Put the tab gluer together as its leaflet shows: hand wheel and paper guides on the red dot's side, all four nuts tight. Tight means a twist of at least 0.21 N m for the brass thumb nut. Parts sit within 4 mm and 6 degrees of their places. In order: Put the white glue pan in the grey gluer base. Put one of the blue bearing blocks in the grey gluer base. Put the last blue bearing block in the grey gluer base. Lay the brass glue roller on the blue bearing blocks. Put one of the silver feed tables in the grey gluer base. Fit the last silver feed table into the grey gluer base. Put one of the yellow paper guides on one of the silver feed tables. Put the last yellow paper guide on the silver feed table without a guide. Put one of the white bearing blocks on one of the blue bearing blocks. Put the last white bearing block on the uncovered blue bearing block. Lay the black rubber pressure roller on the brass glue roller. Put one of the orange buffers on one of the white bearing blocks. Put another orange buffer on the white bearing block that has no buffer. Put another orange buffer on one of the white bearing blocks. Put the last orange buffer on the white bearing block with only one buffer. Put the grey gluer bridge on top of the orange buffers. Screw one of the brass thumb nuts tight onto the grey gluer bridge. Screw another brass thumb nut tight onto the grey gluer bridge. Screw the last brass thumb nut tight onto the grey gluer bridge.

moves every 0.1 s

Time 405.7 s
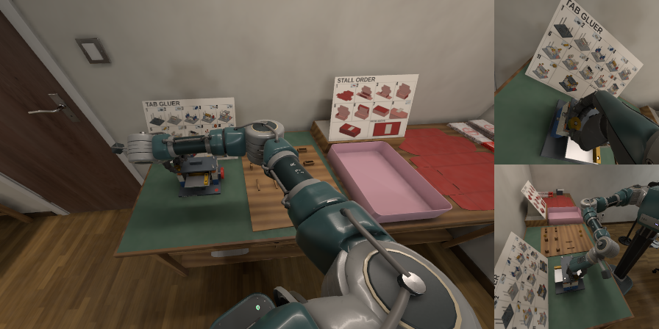C546 R428621361499600501512499599017t512531623i525562625m505564625r490543556l478542551e508567334 E470547

Rt508517495i498492497m500489496
Rt499500500i500499500m500499500
Rt500499500i500501500m500501500
Rt501499500i499502500m500501500
Rt501498500i499502500m500501500
Rt501497500i499502500m500501500
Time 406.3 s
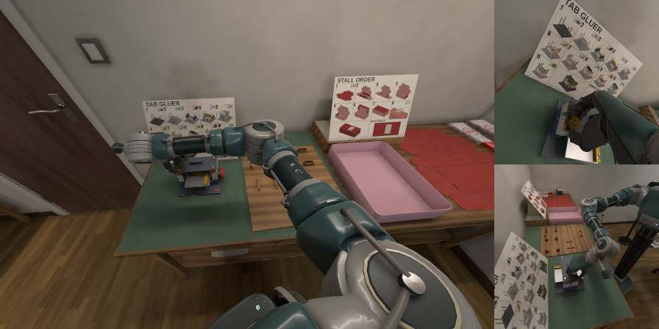C546 R428620361499600501512499599023t511528624i525565625m505567626r490543556l478542551e508567334 E470547

Rt502491500i499508500m500508499r500499504l500499503
Rt503490500i499512499m501510499
Ri499509500m501506500r501497504l501498506
Ri500503500r500499505
Rt501499501r500499505l500500503
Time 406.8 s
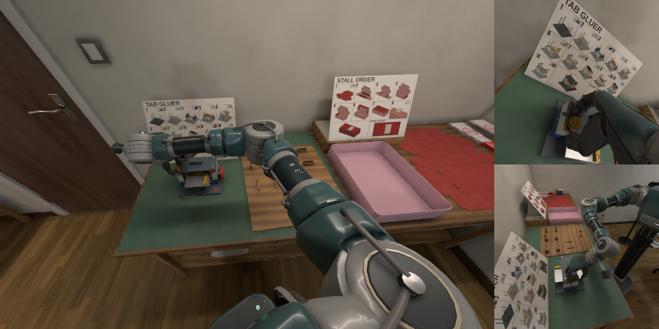C546 R428621361500600501513499599043t514518624i524576625m506576626r490540563l479539557e508567334 E470547

Ri500499500r500501503l500500502
Rr500500502
R501499499
R501499499500490499500r500500501l501500501e508496503
R501499499500473499500r500500501
R501499499500460500500
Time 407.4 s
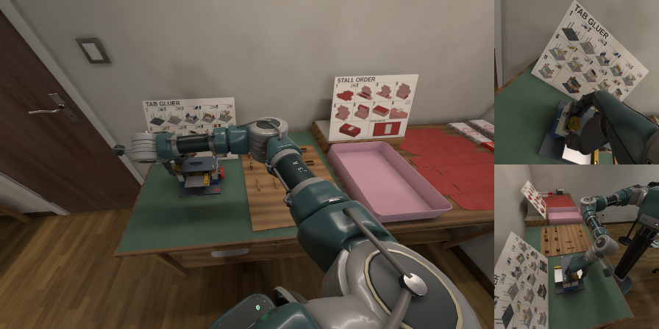C546 R428620361500600501495499600042t515518625i524575625m506576626r490540566l479539559e513566336 E470547

R501499499500456500500e538495507
R500499498501455500500
R499499498501455500500
R500500498500455500500
R500499499500456500500e519495501
